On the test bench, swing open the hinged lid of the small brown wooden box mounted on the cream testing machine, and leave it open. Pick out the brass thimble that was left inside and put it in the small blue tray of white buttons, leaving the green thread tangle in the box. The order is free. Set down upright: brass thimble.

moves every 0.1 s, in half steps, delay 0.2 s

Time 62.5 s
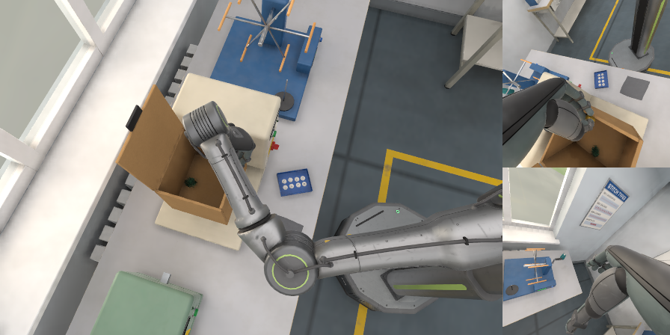C569 R606569444500600500454500589114t518487647i525624648m505625649r485625645l467623622e670580400 L489707327473593477424465446005t519453646i528431648m507430648r488449567l474451561e522671261

L620584506504516468500
L610596506508510470500
L601606509511506471500
L591614511513502475500
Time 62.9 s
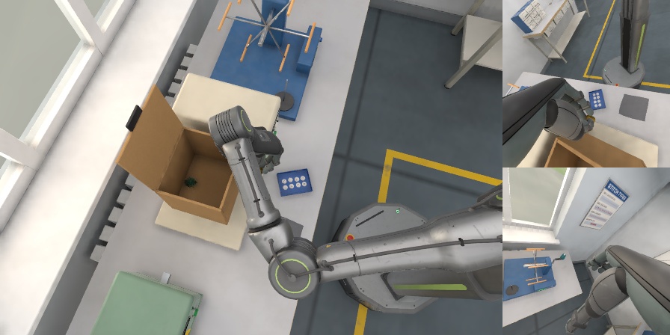C569 R606569444500600500454500589114t518487647i525624648m505625649r485625645l467623622e670579400 L509717329485597480413477457005t519453646i528431648m507430648r488449567l474451561e526680259

L583622512513498479500
L575628512513496483500
L569630510515494487500
L563632511516494491500
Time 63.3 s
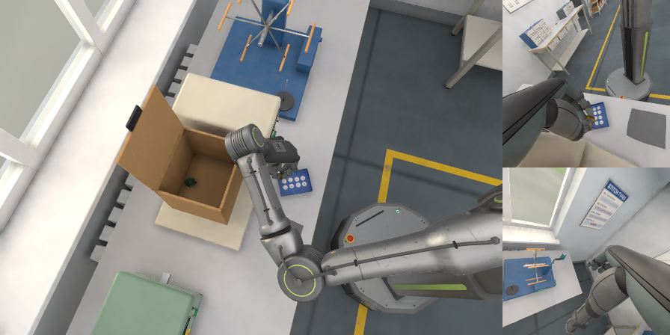C569 R606569444500600500454500589114t518487647i525624648m505625649r485625645l467623622e670579400 L524734331498599486410492458005t519453646i528431648m507430648r488449567l474451561e533694257

L559634509516494495500
L552628507514494499500
L546618506512494501500
L540600504510494503500
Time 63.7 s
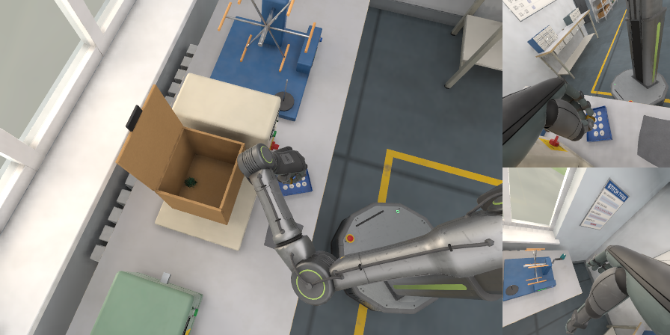C569 R606569444500600500454500589114t518487647i525624648m505625649r485625645l467623622e670579400 L534755333504600493411501455005t519453646i528431648m507430648r488449567l474451561e543708255

L532582502508496504500
L524564503506496506500
L518550501
L514536499
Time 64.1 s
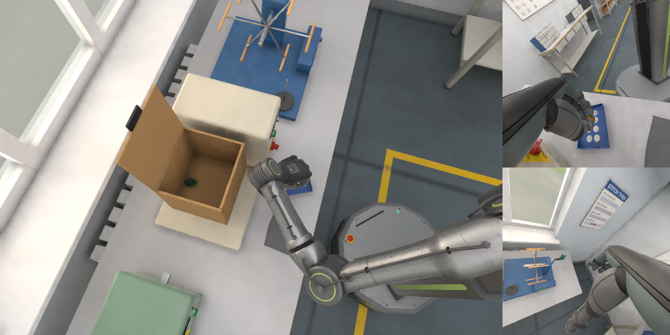C569 R606569444500600500454500589114t518487647i525624648m505625649r485625645l467623622e670579400 L540773334504600499412503453005t519453646i528431648m507430648r488449567l474451561e553719254

L508520500
hold
hold
L502498500502500502500
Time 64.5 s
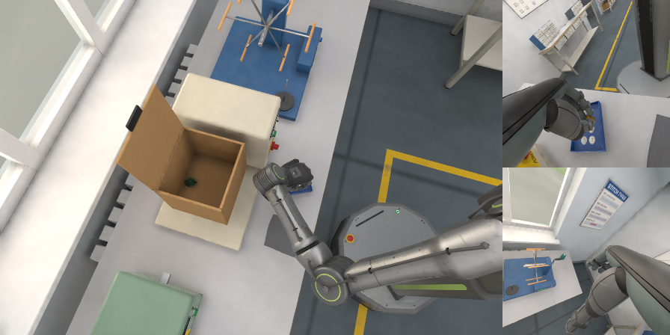C569 R606569444500600500454500589114t518487647i525624648m505625649r485625645l467623622e670579400 L542780335502600501412502452004t519453646i528431648m507430648r488449567l474451561e557722254

hold
hold
hold
L502510502500500494500
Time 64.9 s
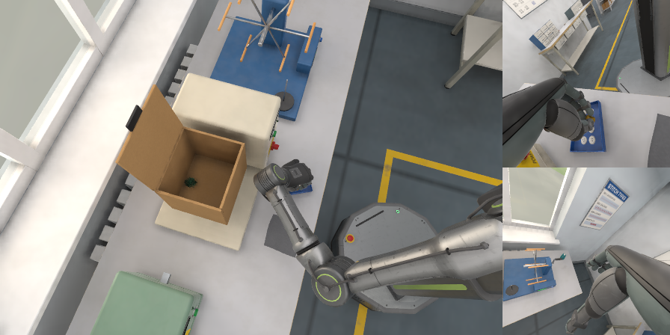C569 R606569444500600500454500589114t518487647i525624648m505625649r485625645l467623622e670579400 L542780335501600501412502452004t519453646i528431648m507430648r488449567l474451561e557722253

L502522506499500490500
L502532508501500488500t500497500m501502500
L502534506
L504532504
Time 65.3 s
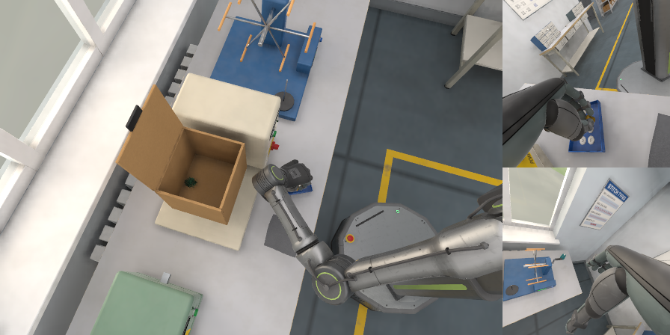C569 R606569444500600500454500589114t518487647i525624648m505625649r485625645l467623622e670579400 L542782335504600501413504452005t519453646i528431648m507430648r488449567l474451561e557723254

L504530500i500502500
L504522500500500500500
L504516498
Lt500495498
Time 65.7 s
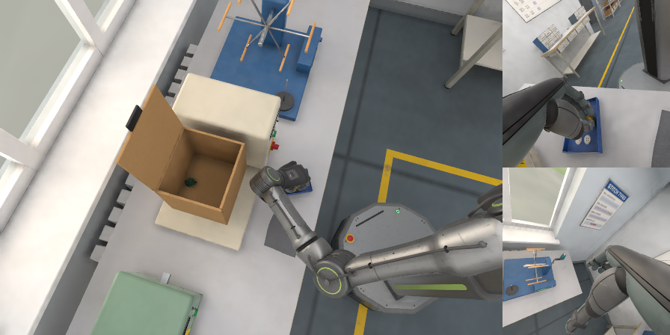C569 R606569444500600500454500589114t518487647i525624648m505625649r485625645l467623622e670579400 L542787336507600502413507452005t519453647i528431649m508430649r488449567l474451561e559725258

L502506498i499502499m499503499
Lt501493498i499503499
Lt501493498m500504498
Li499504499
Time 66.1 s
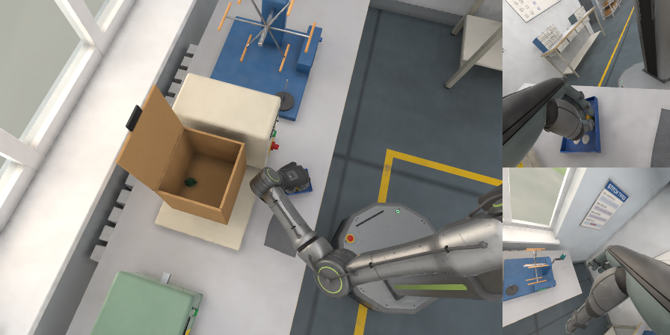C569 R606569444500600500454500589114t518487647i525624648m505625649r485625645l467623622e670579400 L542789336507600502413507452005t518453647i528431649m507430649r488449567l474451561e559725258

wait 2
Li499504499
Lt500497499i500502499m500502499
Lt500501500i500499500m500499500
hold
Lt500501500m500499500
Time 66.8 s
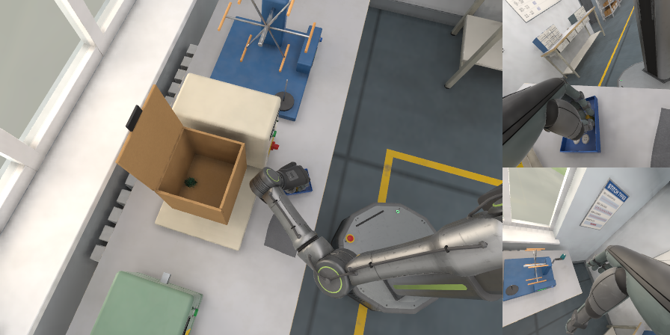C569 R606569444500600500454500589114t518487647i525624648m505625649r485625645l467623622e670579400 L542789336507600502413507452005t519453647i528431649m507430649r488449567l474451561e559725258

Li500499500m500499500
Lt500501500i500498500m500498500
Lt500501500m500498500
Lm500499500
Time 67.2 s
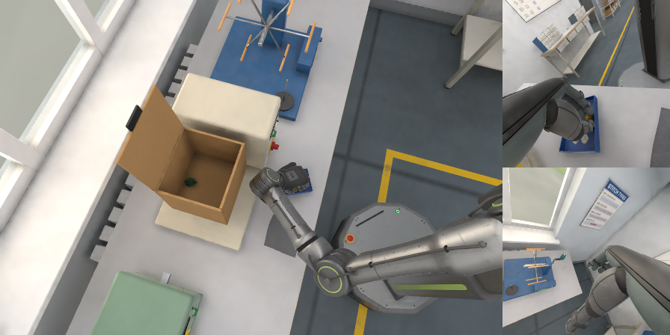C569 R606569444500600500454500589114t518487647i525624648m505625649r485625645l467623622e670579400 L542789336507600502413507452009t518455647i528428649m507428649r488449567l474451561e560725258

L504494500t500503500i500497500m500497500
L504490500t500506500r500503503l500501502
L504482500t500507500r500504505l501502507
L502472500r500502507l501501504
L502460500
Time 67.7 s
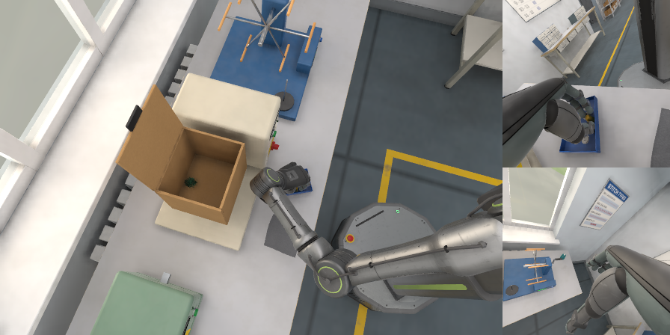C569 R606569444500600500454500589114t518487647i525624648m505625649r485625645l467623622e670579400 L542789336507600502413507452018t518460647i528425649m507424649r488451569l474451562e560725258

L504446498t500503500i500499500m500499500r500501504l501502503
L512430491t500505500i500496500m500496500r500500502l501502504
L521416485r500500503
L529410478l500500502
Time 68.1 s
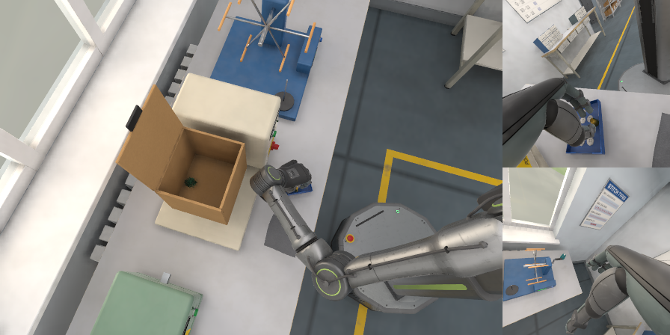C569 R606569444500600500454500589114t518487647i525624648m505625649r485625645l467623622e670579400 L542783336507600502413507452024t518465647i528424649m507424649r488453575l475454568e558724257

L533410476t500501500r500500502
L533418476
L529430478t500500501
L521448485
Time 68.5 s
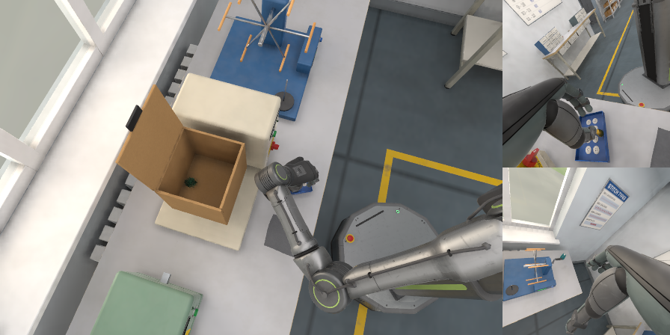C569 R606569444500600500454500589114t518487647i525624648m505625649r485625645l467623622e670579400 L546770333506600502413507452030t518468647i528420649m507420649r488453578l474454570e555719250

hold
L508486496
hold
hold
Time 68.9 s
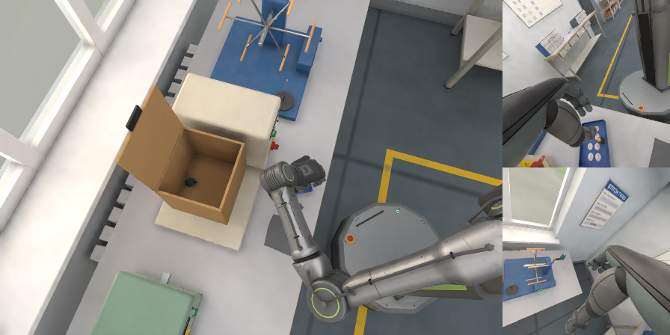C569 R606569444500600500454500589114t518487647i525624648m505625649r485625645l467623622e670579400 L549762331507600502413507452030t518468648i528420649m507420649r488453578l474454570e552714244

hold
hold
hold
L502498500
L500500500
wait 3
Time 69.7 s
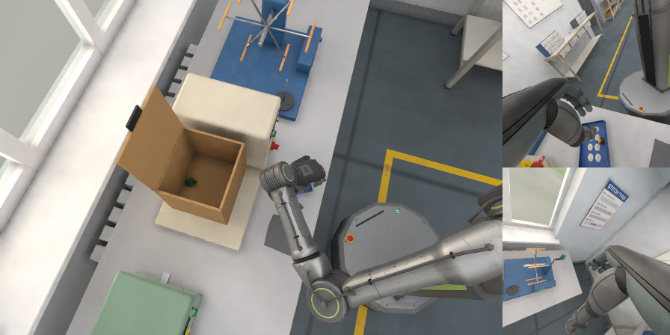C569 R606569444500600500454500589114t518487647i525624648m505625649r485625645l467623622e670579400 L549762331507600502413507452030t518468648i528420649m507420649r488453578l474454570e552714244

hold
hold
hold
hold
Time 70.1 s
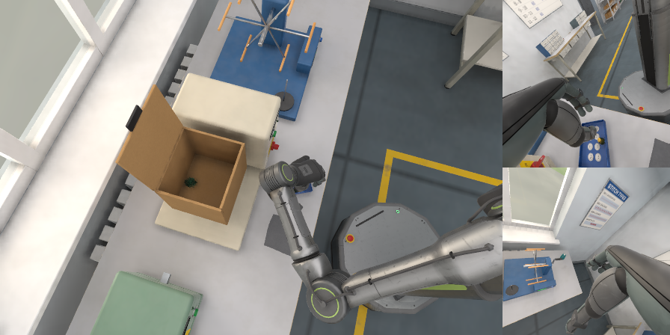C569 R606569444500600500454500589114t518487647i525624648m505625649r485625645l467623622e670579400 L549762331507600502413507452030t518468648i528420649m507420649r488453578l474454570e552714244

hold
hold
hold
hold
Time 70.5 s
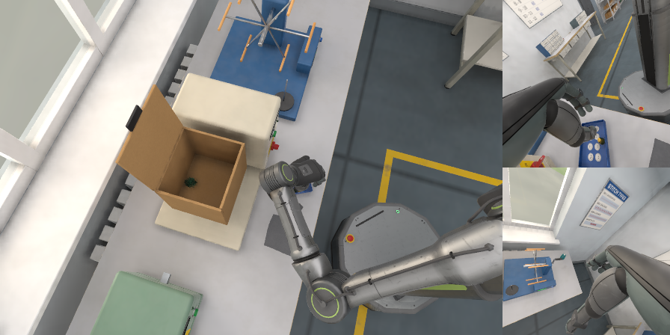C569 R606569444500600500454500589114t518487647i525624648m505625649r485625645l467623622e670579400 L549762331507600502413507452030t518468648i528420649m507420649r488453578l474454570e552714244

done
